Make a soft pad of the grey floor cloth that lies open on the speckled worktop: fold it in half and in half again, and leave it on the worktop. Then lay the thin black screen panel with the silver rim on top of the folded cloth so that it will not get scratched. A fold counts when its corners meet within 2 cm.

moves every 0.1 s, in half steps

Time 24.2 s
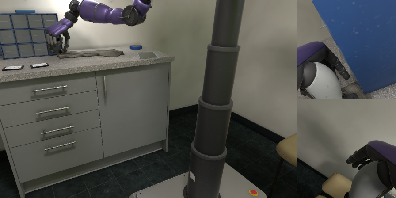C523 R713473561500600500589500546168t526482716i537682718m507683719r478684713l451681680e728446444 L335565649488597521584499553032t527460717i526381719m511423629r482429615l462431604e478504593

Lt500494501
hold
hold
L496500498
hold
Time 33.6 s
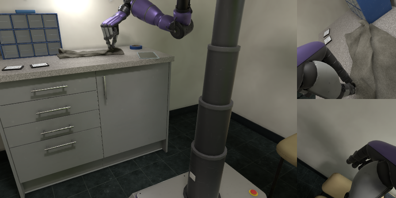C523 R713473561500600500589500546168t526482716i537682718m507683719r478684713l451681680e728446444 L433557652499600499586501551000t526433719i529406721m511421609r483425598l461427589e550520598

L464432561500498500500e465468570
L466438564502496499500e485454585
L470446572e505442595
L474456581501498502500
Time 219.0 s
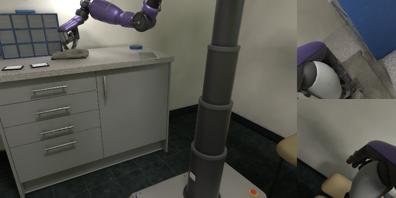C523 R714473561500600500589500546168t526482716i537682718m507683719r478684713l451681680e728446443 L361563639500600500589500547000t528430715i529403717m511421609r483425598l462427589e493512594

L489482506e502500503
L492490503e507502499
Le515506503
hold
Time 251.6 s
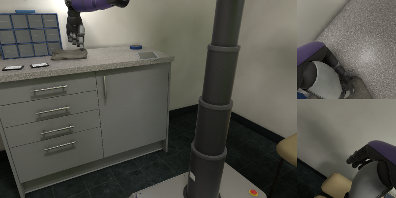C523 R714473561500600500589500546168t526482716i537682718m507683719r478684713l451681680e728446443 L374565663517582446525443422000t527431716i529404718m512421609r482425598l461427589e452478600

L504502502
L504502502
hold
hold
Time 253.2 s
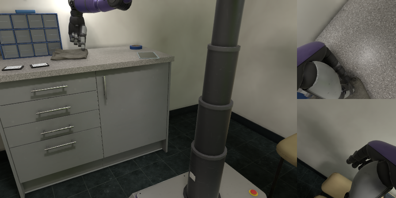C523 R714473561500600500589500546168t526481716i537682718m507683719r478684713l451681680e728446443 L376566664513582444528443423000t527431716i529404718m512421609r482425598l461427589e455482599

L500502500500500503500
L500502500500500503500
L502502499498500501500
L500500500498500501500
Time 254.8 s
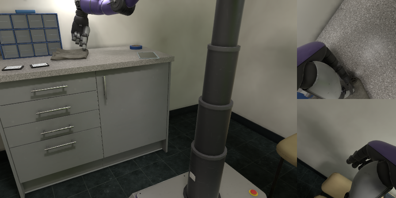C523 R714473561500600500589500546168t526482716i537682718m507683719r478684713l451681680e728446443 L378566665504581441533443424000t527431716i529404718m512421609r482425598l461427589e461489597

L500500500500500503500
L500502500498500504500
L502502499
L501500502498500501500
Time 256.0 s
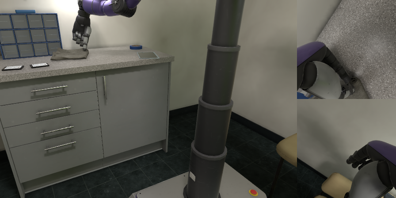C523 R714473561500600500589500546168t526482716i537682718m507683719r478684713l451681680e728446443 L378566665501580440536444425000t527431716i529404718m512421609r482425598l461427589e463491596

L491500507
L489500511
L489500511
L487500510
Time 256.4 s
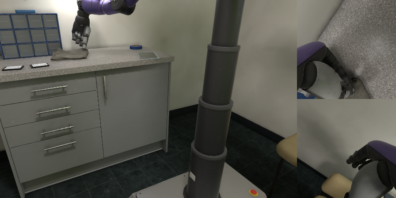C523 R714473561500600500589500546168t526482716i537682718m507683719r478684713l451681680e728446443 L377566667502579439535443426000t527431716i529404718m512421609r482425598l461427589e461488599

L489500509503498500500
L487498510
L487500510
hold
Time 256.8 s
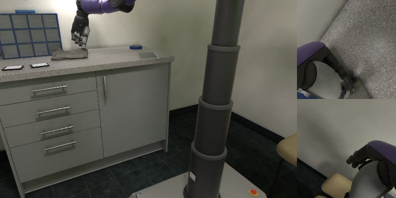C523 R714473561500600500589500546168t526482716i537682718m507683719r478684713l451681680e728446443 L375566670503580440536443426000t527431716i529404718m512421609r482425598l461427589e459485601

hold
hold
hold
hold
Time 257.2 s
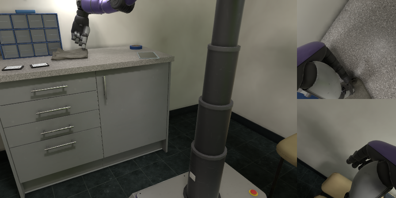C523 R714473561500600500589500546168t526482716i537682718m507683719r478684713l451681680e728446443 L375566670502580440536444425000t527431716i529404718m512421609r482425598l461427589e460485601

hold
hold
L494500499
hold
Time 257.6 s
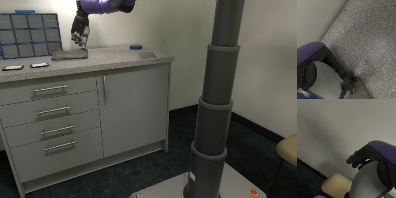C523 R714473561500600500589500546168t526482716i537682718m507683719r478684713l451681680e728446443 L375566670502580440536444426000t527431716i529404718m512421609r482425598l461427589e459485601

hold
hold
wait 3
Lt503472489i505526489m500500502r500500501
L497498500498502501500t501486495i502514495m500503506r500500505l501501503
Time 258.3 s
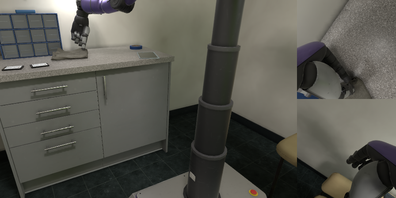C523 R714473561500600500589500546168t526482716i537682718m507683719r478684713l451681680e728446443 L375566670502580440536444426000t527431716i529404718m512422610r483425599l461427589e459485601

L497496500t500503500i500498500m499500510r500504514l502503509
L497496500t499509502i498492502m499501517r500503509l502504513
L496498501t499514502i498487502r500501505l501503510
L494498505t499511501i498490501m500501509r500500504l500501506
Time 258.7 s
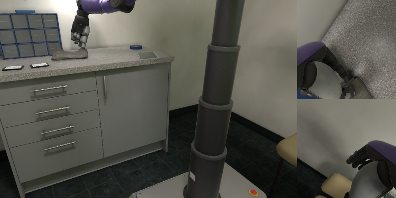C523 R714473561500600500589500546168t526482716i537682718m507683719r478684713l451681680e728446443 L375565670501580440536444426008t526443718i527394720m511423628r483428610l463432603e459485601

L492496509t500507500i499493500m500500503
L493496513i500497500r500500504
L491496517i500498500r500501503
L489498519
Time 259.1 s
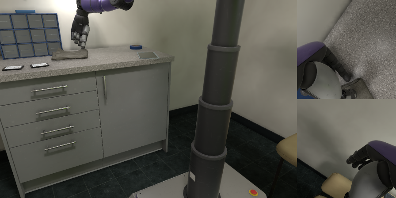C523 R714473561500600500589500546168t526482716i537682718m507683719r478684713l451681680e728446443 L374565673502579439536443426013t526446718i527391719m511423630r483429615l462432604e458481604

L489490521
L489476521
L491460517
L498452507504500502500e516520501
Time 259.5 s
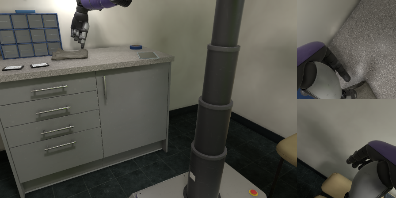C523 R714473561500600500589500546168t526482716i537682718m507683719r478684713l451681680e728446443 L372558678501580440536444426013t526447718i527391719m511423630r483430615l462432604e456476608

L507452482510500500500
L515458458515500496500i500499500m499501500
L521468436518498494500
L524480423521496491500
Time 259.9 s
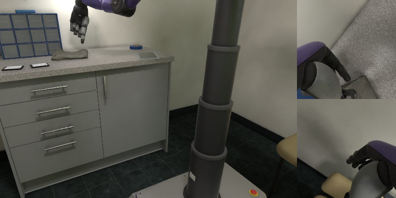C523 R714473561500600500589500546168t526482716i537682718m507683719r478684713l451681680e728446443 L376549669498588453536457417013t526447718i528391719m510424630r483430615l462432604e462491595

L528492415521496488500i500499500m499500500
L532496407523496487500e559570436
L532494401525496486500i500499500e565564440
L524494398526494488500i500499500e559554442
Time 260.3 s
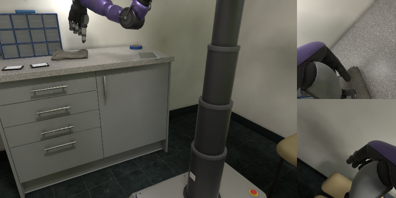C523 R714473561500600500589500546168t526482716i537682718m507683719r478684713l451681680e728446443 L383546650501597477536478409013t526447718i528391719m510423631r483430615l462432604e475509576

L507494398521492488500i501499500m499500499e543538441
L475500408514490492500m498500499e502514420
L446504420506486495500e470494402
L433506423504484495500i501498501m498501500e471490426
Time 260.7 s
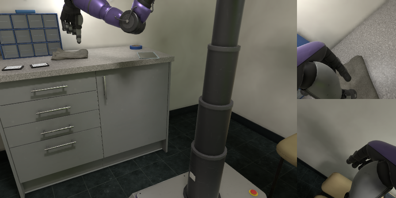C523 R714473561500600500589500546168t526482716i537682718m507683719r478684713l451681680e728446443 L379546634503599489542489410013t526447718i530392719m508423630r483430615l462432604e478514556

L430502423506484498500i501498501m498501500e490496457
L432500426507484502500m498501500e502504470
L432500426506484505500i500499500e509506473
L434502427506484508500i500499500m498500499e513508475
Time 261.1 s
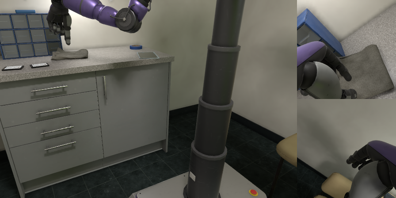C523 R714473561500600500589500546168t526482716i537682718m507683719r478684713l451681680e728446443 L363546617504600496553495416013t526447718i532392720m507423631r483430615l462432604e473511548

L435502429506484508500i501499500m498500499e514508476
L449502441505486506500m497500499
L463502458502490506500i501498500
L481502479i501498500m497501500
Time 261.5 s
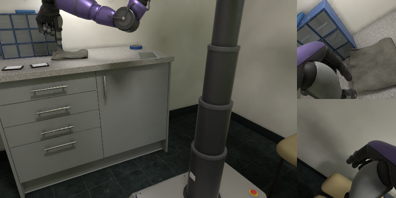C523 R714473560500600500589500546168t526482716i537682718m507683719r478684713l451681680e728446443 L353546606501600501560500420013t526447718i534393719m505423630r483430615l462432604e471510543

L492502493
hold
hold
hold
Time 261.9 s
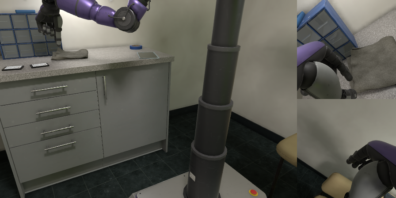C523 R714473561500600500589500546168t526482716i537682718m507683719r478684713l451681680e728446443 L352546606500600500560500420012t526447718i535393719m504423631r483430615l462432604e472510542

L498502497
hold
L499502498
hold
hold
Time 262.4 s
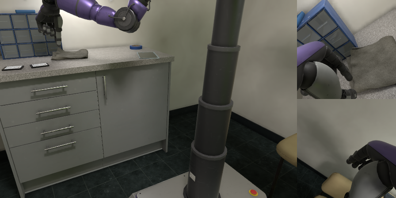C523 R714473561500600500589500546168t526482716i537682718m507683719r478684713l451681680e728446443 L353546606500600500560500420012t526447718i535393719m504423631r483430615l462432604e472511542

L494500499
L483504501507506502500
L467508500512514506500
L454514500518518507500
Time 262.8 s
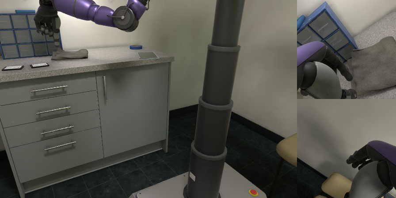C523 R714473561500600500589500546168t526482716i537682718m507683719r478684713l451681680e728446443 L348547607498600505554506416012t526447718i535393719m504423631r483430615l462432604e470509541

L446514502521522507500e482486481
L442516504522522508500e474476460
L441514503523522510500e470470448
L442514500524520512500e469466453
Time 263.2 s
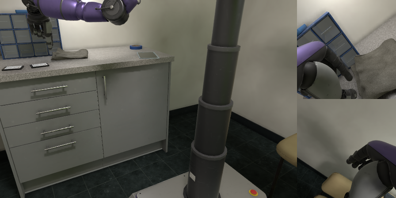C523 R714473561500600500589500546168t526482716i537682718m507683719r478684713l451681680e728446443 L337550609496598521536521409012t526447718i535393719m504423631r483430616l462432604e458499534

L442516500524520512500e466462466
L444516500521518511500e465462484
L444516500520514510500e464462500
L447516500517512509500e463458508
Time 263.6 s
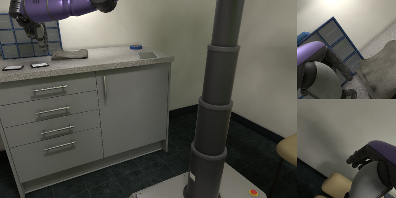C523 R714473561500600500589500546168t526482716i537682718m507683719r478684713l451681680e728446443 L327552611495593536522536409013t526447718i535393719m504423631r483430616l462432604e443483533

L449516496512508509500e461454512
L457512493505504506500e481472508
L471510492t500499500e508510491
hold
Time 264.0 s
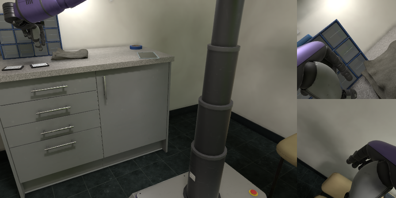C523 R714473561500600500589500546168t526482716i537682718m507683719r478684713l451681680e728446443 L321552613493590543514544411012t526446718i535393719m504423631r483430616l462432604e432468540

hold
hold
hold
hold
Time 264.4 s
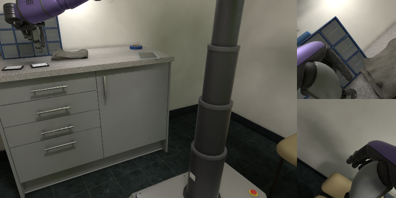C523 R714473561500600500589500546168t526482716i537682718m507683719r478684713l451681680e728446443 L321554612493591542516542411012t526446718i535393719m504423631r483430616l462432604e433469539

L484504495
L484502495
hold
hold
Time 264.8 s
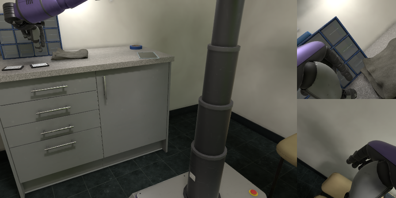C523 R714473561500600500589500546168t526482716i537682718m507683719r478684713l451681680e728446443 L321553612492591542516542411012t526446718i535393719m504423631r483430616l462432604e432469539

hold
L499504516503498500500t500503500i502494501
L518502537503496500500e575602447
L532502551506494501500e588612444
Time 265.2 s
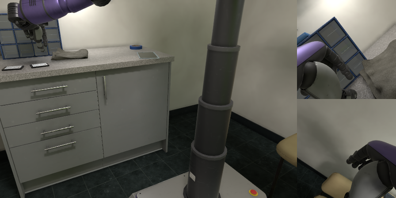C523 R714473561500600500589500546168t526482716i537682718m507683719r478684713l451681680e728446443 L324553616492591541518542411016t526449718i538389720m503424631r483430615l462432604e437476536

L538500559510492503500
L537502557510492503500
L537500557511492501500
L533502553512494503500
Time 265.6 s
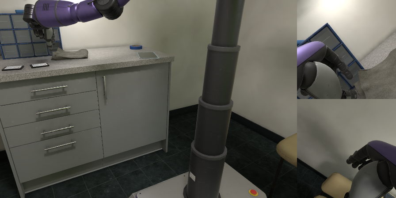C523 R714473561500600500589500546168t526482716i537682718m507683719r478684713l451681680e728446443 L333553630488589544524545414017t526449718i538388720m503424631r483430615l462432604e450491532

L531506547511494501500
L521514534510496500500
L510520520
L501524507
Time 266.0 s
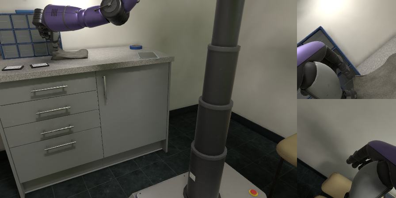C523 R714473561500600500589500546168t526482716i537682718m507683719r478684713l451681680e728446443 L337556636486587547525549417017t526449718i538388720m503424631r483430615l462432604e458499533

L497528502
L497528500
L497526500
L496526498500498500500
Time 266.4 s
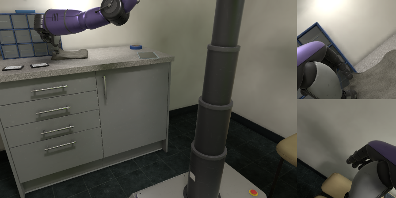C523 R714473561500600500589500546168t526482716i537682718m507683719r478684713l451681680e728446443 L338561637486586548525550417017t526449718i538388720m503424631r483430615l462432604e458499536

L495524496
L495516496i498499500m500500499
Li496499500m502500499
Lm503500499
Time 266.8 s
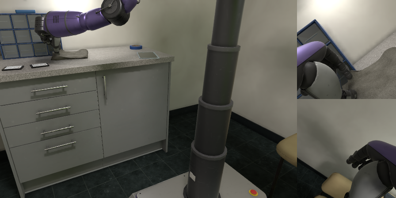C523 R714473561500600500589500546168t526481716i537682718m507683719r478684713l451681680e728446443 L338563637486586548526550418017t526448718i535387720m505424630r483430615l462432604e458499536

Li496500500m503500500
hold
L493504498t500501500i497501500m502500501
hold
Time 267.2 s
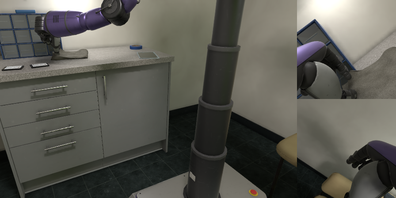C523 R714473561500600500589500546168t526482716i537682718m507683719r478684713l451681680e728446443 L337564637486587548526550417017t526448717i532387720m508424630r483430615l462432604e458499536

hold
Li499501500m501500500
Lt500502501
L496504498i499500500
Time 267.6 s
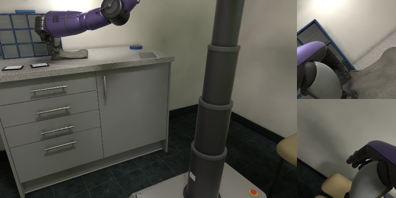C523 R714473561500600500589500546168t526482716i537682718m507683719r478684713l451681680e728446443 L338563637486587548526550417017t527448718i531387720m509424630r483430615l462432604e458499536

L496506498
Li498500500m501500500
Lt499502500
L494504499
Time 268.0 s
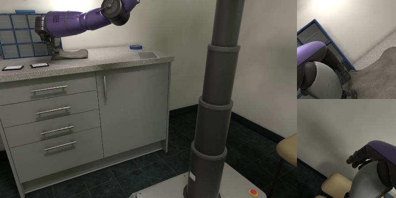C523 R714473561500600500589500546168t526482716i537682718m507683719r478684713l451681680e728446443 L338564637486587548526550417016t526448718i529387720m510424630r483430615l462432604e458499536

Lt499503500i498501499m501500500
L494506499
L492510499
L492510499498500501500i498500500
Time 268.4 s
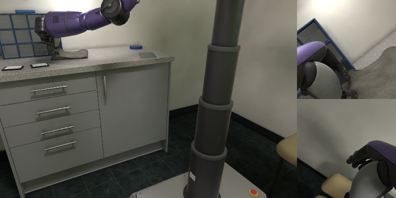C523 R714473560500600500589500546168t526482716i537682718m507683719r478684713l451681680e728446443 L337564637486587548526550417016t527448717i527388719m511424630r483430615l462432604e458499537

Li499500500
L495506496
L495506494t499504501
L494506489
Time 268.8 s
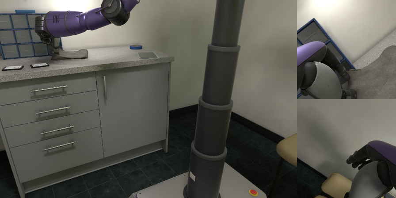C523 R714473561500600500589500546168t526482716i537682718m507683719r478684713l451681680e728446443 L337564636485587547526549417015t527447717i527387719m511424630r483430615l462432604e458499536

L495506486t498505501
L496506485
L497506487t498506501
L496506488
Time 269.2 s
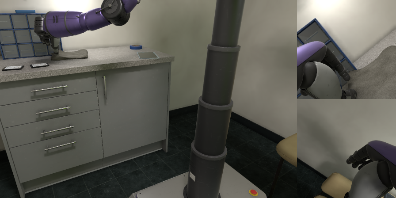C523 R714473560500600500589500546168t526482716i537682718m507683719r478684713l451681680e728446443 L337564634485587547526550417015t526447717i527388719m511424630r483430615l462432604e458499535

L496506488
L496506488t499507501
hold
hold
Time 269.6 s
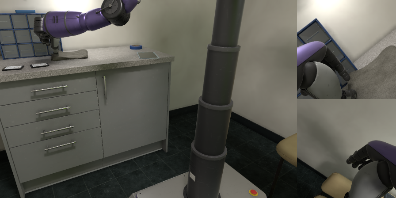C523 R714473560500600500589500546168t526482716i537682718m507683719r478684713l451681680e728446443 L338564633485587548525550417016t526448717i527388719m511424630r483430615l462432604e459500534

Lt499507502
hold
hold
L495508491500498500500t500507501
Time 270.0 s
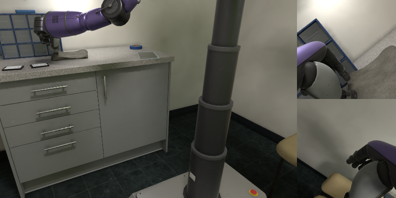C523 R714473561500600500589500546168t526482716i537682718m507683719r478684713l451681680e728446443 L338564633485587548526550417016t526448718i527387719m511424630r483430615l462432604e458499534

L495510484
L497510482t500508501
L496508485
L497508487t499510502
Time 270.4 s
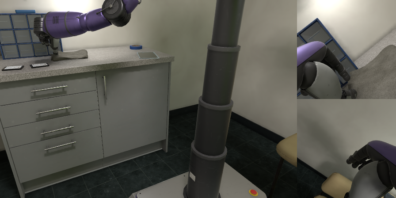C523 R714473561500600500589500546168t526482716i537682718m507683719r478684713l451681680e728446443 L338565631484587548526550417015t527447717i527388719m511424630r483430615l462432604e460500533

L497508487t498510502
Lt498511502
L494508492
hold
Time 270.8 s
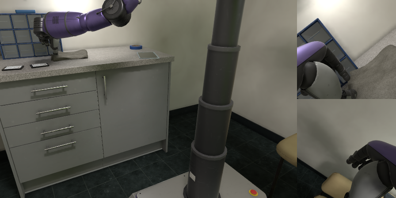C523 R714473561500600500589500546168t526482716i537682718m507683719r478684713l451681680e728446443 L338565630485586548526550418015t527447717i527388719m511424630r483430615l462432604e460500532

Lt498511502
Lt498512502
L495508494500500500500
hold
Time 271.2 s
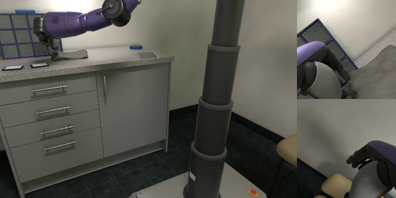C523 R714473561500600500589500546168t526482716i537682718m507683719r478684713l451681680e728446443 L338565630485586548526550418016t527448718i527388719m511424630r483430615l462432604e460500532

Lt497512502
hold
L495512491t497513502
L495518491
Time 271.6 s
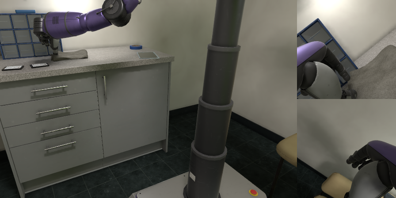C523 R714473561500600500589500546168t526482716i537682718m507683719r478684713l451681680e728446443 L338565630485586548526550418016t527448718i527388719m511424630r483430615l462432604e460500532

hold
hold
L495516486497500500500t497514502
L495516484
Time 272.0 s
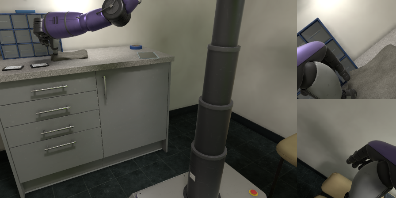C523 R714473561500600500589500546168t526482716i537682718m507683719r478684713l451681680e728446443 L338565629485587548526550417014t527446717i527388719m511424630r483430615l462432604e460500532

L497514482t497516502
L495514481
L495514481t497517502
L495512484t497518503
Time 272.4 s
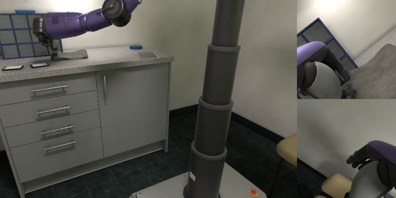C523 R714473561500600500589500546168t526482716i537682718m507683719r478684713l451681680e728446443 L338565627485587548526550417014t526446717i527388719m511424630r483430615l462432604e460500531

L495512486t497519503
Lt497519503
L495514491t497519503
L495514491t497519503
Lt497520503
hold
Lt497520503
hold
Lt497521503
L495512491
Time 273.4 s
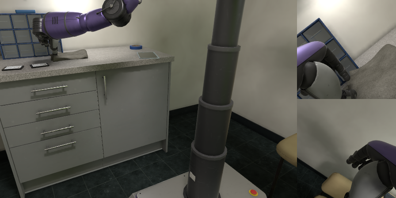C523 R714473561500600500589500546168t526482716i537682718m507683719r478684713l451681680e728446443 L338565627485587548526550418016t526448717i527388719m511424630r483430615l462432604e460500531

L494506492
L495498494e521516488
L495488494e523516487
L495482494499500498500t499501501i500505500e524516479
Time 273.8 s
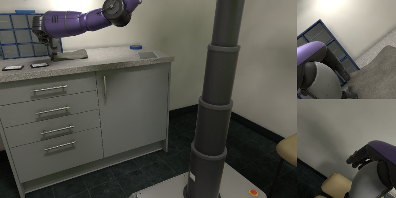C523 R714473561500600500589500546168t526482716i537682718m507683719r478684713l451681680e728446443 L338563627485587547526550417026t525458719i527388719m511424630r483430615l462432604e461500530

L499472493498494497500t501490499e531520466
L507462492494488495500t501485498e544524456
L512466493491480492500t501489497i500503499e553528451
L518480497490474490500t501488497i501508498m500500495r500499496l501499496
